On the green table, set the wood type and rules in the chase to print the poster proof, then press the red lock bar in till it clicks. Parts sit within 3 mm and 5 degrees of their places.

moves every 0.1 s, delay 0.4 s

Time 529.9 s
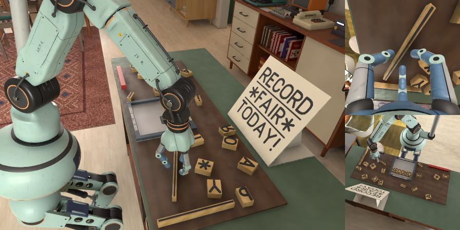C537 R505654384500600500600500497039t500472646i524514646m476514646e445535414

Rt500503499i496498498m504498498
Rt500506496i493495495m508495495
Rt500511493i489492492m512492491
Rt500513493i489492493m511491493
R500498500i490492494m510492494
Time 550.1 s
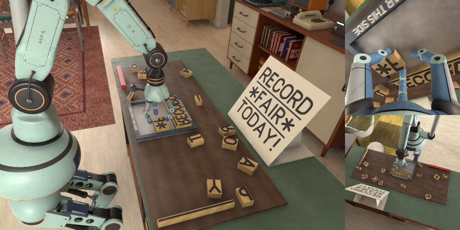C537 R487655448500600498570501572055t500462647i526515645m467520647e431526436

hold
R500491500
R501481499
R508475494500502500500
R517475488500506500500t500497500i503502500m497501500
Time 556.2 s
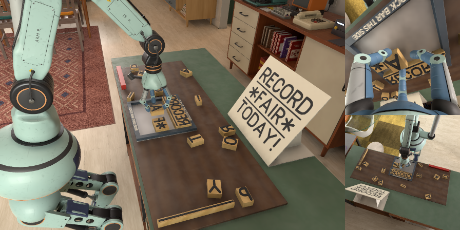C537 R484647457500600499569500572049t500465646i523513644m469518647e425524436

R500507501499499500500
R500513501
R500517500
R501517498500500499500t500505499m504494498
R501511498t500502500m501498500
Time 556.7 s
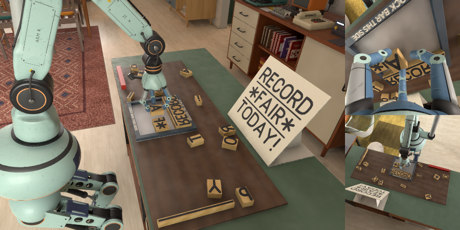C537 R484647457500600500569500572049t500465646i523513644m469518647e426524437

Rt500499500i501501500m499500500
Rt500497500i503502500m497501500
Rt500495500i505503500m496502500
Rt500494500i509505502m495502500
Rt500497500i509505502m498502500
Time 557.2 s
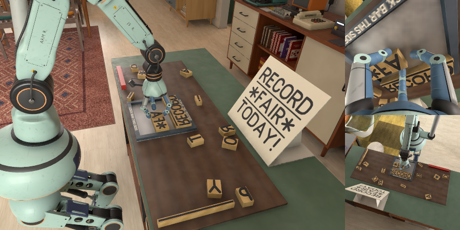C537 R484655457500600499568500573050t500464647i523513644m469518647e430526438

Rm499501500
Rt500501500i504502501
hold
hold
R500490500
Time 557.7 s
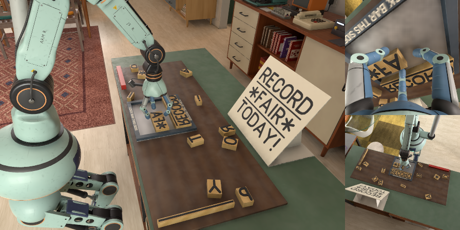C537 R484655457500600499568500573064t500458647i532519646m464521647e430526438

R499481501
R494476506499500498500
R489477513499499496500t500501500i499499500m502499500
R479482524499499493500i500500499m501499500
R471488534498499490500
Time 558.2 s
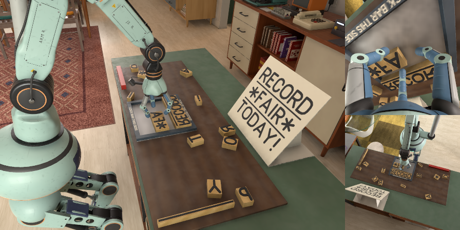C537 R484650457500600499568500573065t500459647i535520647m464521647e427525437

R466495540498499488500
R465501542498499488500
R465506542498499489500i500500501
R468509538499499490500
R475511528500499492500
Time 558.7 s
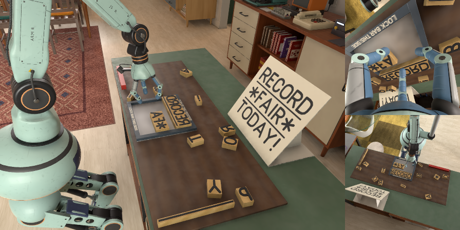C537 R473642471516599496567492574064t500460647i534520646m465520647e413520435

R484510519500500495500
R493506509500500498500
hold
hold
R500500499
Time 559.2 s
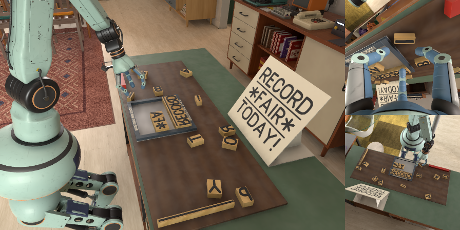C537 R458646489533594493563483576064t500460647i535520647m465520647e414521442

R500501499
R500503499
R501506499
R501511500
R500513501
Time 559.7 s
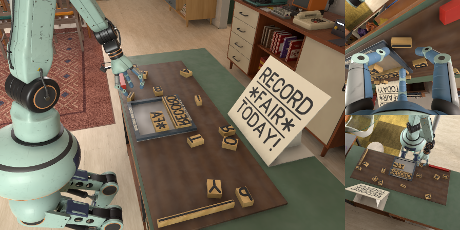C537 R458647489534594493563483576064t500460647i535520647m465520647e414521442

R500512500
R499510500t500506500i494497500m506497500
R499506500t500502499i497499499m502499499
Rt500505499i493496498m507496498
Rt500501500i500499500m505497500
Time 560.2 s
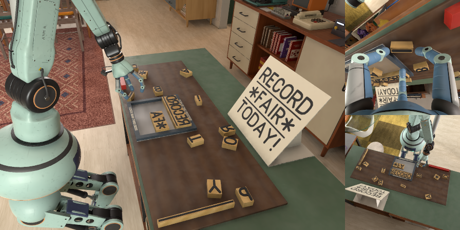C537 R458652489534594493563483576064t500460647i535520647m465520647e417523446

R500499500t500499500m503498500
R501491500m503498501
R501481499500501500500m504498500
R505476494500506500500t500504499i495497498m504498499
R511477487500513500500t500507499i492496498m506497498
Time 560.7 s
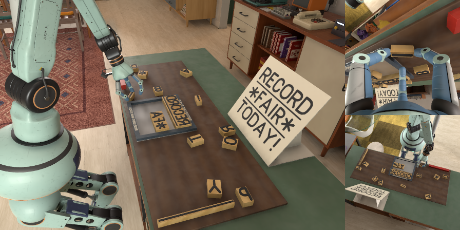C537 R458654489534594493563483576055t500463646i531519647m472516646e418523447

R520482478500523500500t500507499i492496498
R528488469500533500500t500503501i497499501m500500501
R533495463499539500500t500502501i498499501
R535501461499541500500t500503501
R534505462500539500500t500499500i500500501
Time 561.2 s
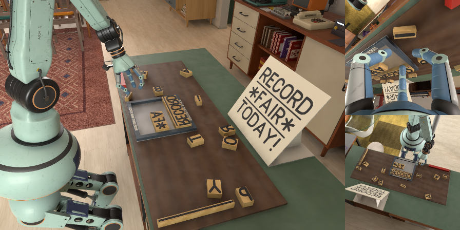C537 R463643483532594487576482562043t500467645i526515645m478513645e413520439

R531507465500537500500t500503499i496497499m504497499
R524509473499528500500t500500501i501500500m499500500
R516509482499518499500t500504500i496498499m504498499
R507506491499509499500t500505499i494497498m505497498
Rt500501500i501501501m498501501
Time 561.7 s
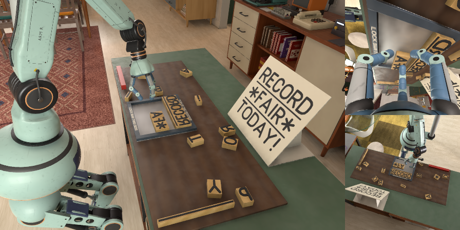C537 R480643463514594470599484496041t500469646i524514647m477514646e422523442

Rm496502501
hold
R499499501500499500500i502501500
R495495506500494500500
R488492513500487500500t500494500i505503500m495503500
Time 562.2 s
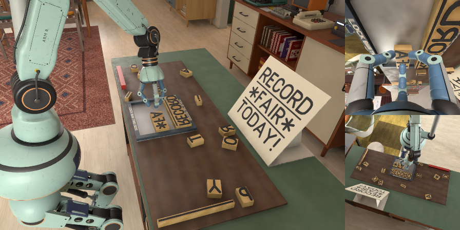C537 R484646458509594467596483479036t500473646i522513646m478513646e427526443

R478491523500477500500t500484500i514508500m486508500
R471492532500468500500
R465496537500462500500
R463502539500459500500
R465507538500460500500
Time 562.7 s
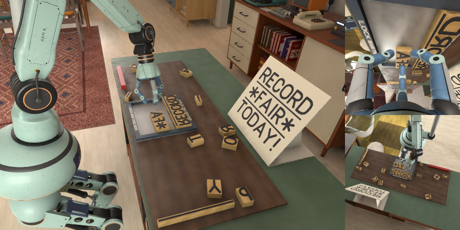C537 R479643464516594470599483499050t500466647i528516647m472516647e421523442

R468509534501464501500
R475510527501472501500
R484510517501482501500
R492507509500491501500
hold
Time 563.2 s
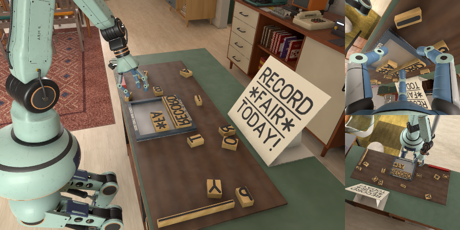C537 R461644484533594487575483564071t500456647i538522647m462522647e414521440

hold
hold
R500510501
R499518502m501500500
R499517502t500504499i495497499m505497499
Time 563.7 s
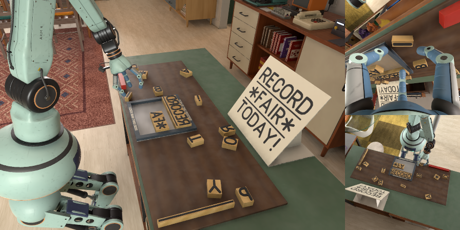C537 R457647489534594493563483576071t500456647i538522647m462522647e414521442

R499512501t500505500i496498500m504498500
R500506500t500512500i490494500m510494500
Rt500511500i490494500m510494500
R500500500t500502500i499499500m501499500
Rt500502499i496496498m502499499
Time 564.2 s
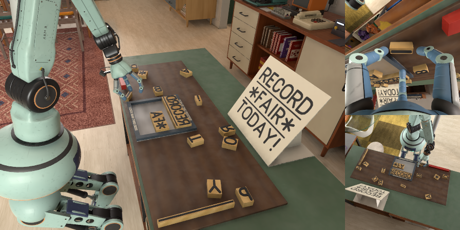C537 R456653490534594493563483576065t500459646i535520646m465520646e417523447

Rt500503498i495494497m502499498
R500498500t500507498i492493498m506496498
R500490500i494494499m505497499
R501482499
R505477494501506500500
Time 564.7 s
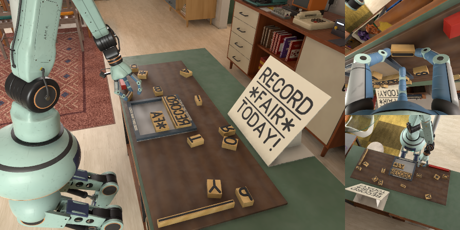C537 R456654490534594493563483576053t500464646i530519646m472516646e417523448

R512476487500513500500i494493498
R522481476500523500500
R530488467500533500500
R536495461500539500500
R538501459499541500500
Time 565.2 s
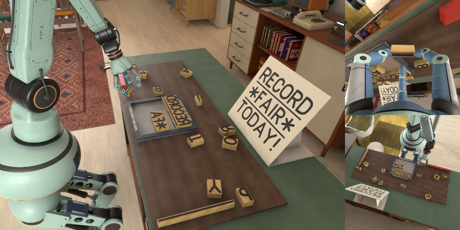C537 R459644487533594490570483569049t500465646i530519647m477513645e413520440

R536505460499539500500i495492498
R533507464499536500500
R526509472499528499500
R518510481499519499500
R508506490499509499500
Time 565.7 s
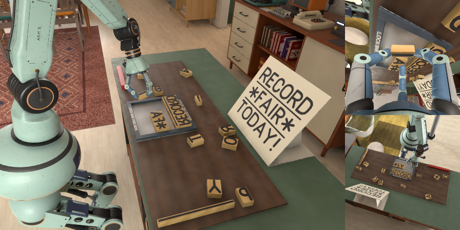C537 R476642466519594472598483509049t500465646i530519647m477513645e419522441

R502502497
R500500500500500500500
R500500500500500500500
R500501500
R500505499499500501500
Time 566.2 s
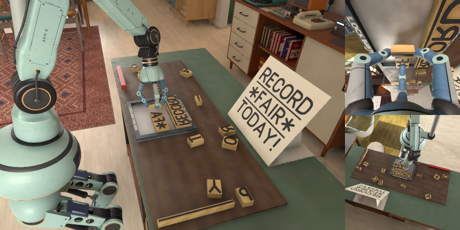C537 R484646457510594467596483479049t500465646i530519647m477513645e426525443

R501510498
R502515497
R501516497500501501500t500504499i496494498
R500510498t500501500i499498500
R500503499500500500500t500499500i501501500m499501500
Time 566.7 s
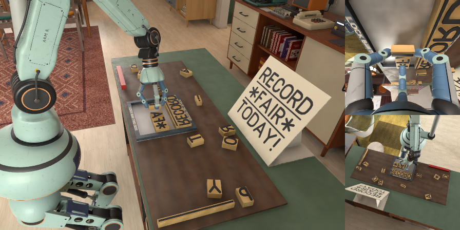C537 R484648457509594467596484479049t500465646i530519647m477513645e428526444

Rt500497500i502502500m497502500
Rt500495500i504503500m495503500
Rt500494500i505502500m491505501
Rt500497500i503500500m491505502
hold
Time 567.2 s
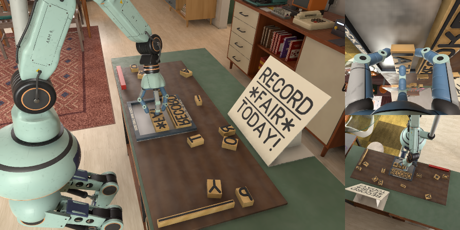C537 R485652456508594466596484478052t500463646i532520647m476514645e431528445

hold
Rm498501500
hold
hold
R500491500
